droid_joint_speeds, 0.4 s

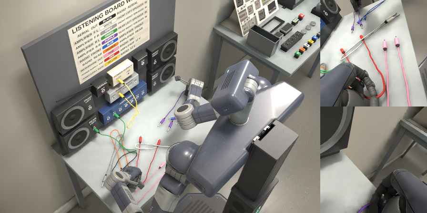R joints -33 58 109 78 -47 -30 5, 540 -370 -3, 23 11 -97, 42 -91 0, 0, tips 18 36 105, 20 46 106, 7 45 63, -10 43 56, -22 42 51. L joints 98 54 -116 100 86 -61 -59, 313 234 20, -16 -7 -98, -44 90 0, 0, tips 18 -38 106, 20 -50 108, 6 -45 63, -10 -43 55, -22 -42 50. Torso joints 571. Base. Camera -272 718 1571, 42 -45 -79, -71 -70 2

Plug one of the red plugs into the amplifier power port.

[0.00, 0.00, 0.00, -0.01, -0.01, 0.00, 0.00, 1.00, 0.000, 0.000, 0.000, 0.000, 0.000, 0.000, 0.000, 0.000, 0.000, 0.000, 0.000, 0.000, 0.000, 0.000, 0.000, 0.08, 0.03, -0.02, 0.00, 0.04, -0.03, -0.09, 1.00, 0.000, 0.000, 0.000, 0.000, 0.000, 0.000, 0.000, 0.000, 0.000, 0.000, 0.000, 0.000, 0.000, 0.000, 0.000, -0.001, 0.000, 0.000, 0.000]
